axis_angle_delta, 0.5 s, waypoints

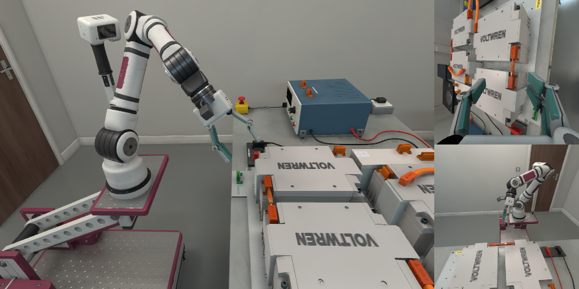R 746 -179 1124, 57 -24 -78, -82 -8 -57, 80. Camera 739 -722 1476, -9 84 -53, 100 6 -6

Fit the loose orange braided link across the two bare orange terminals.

done
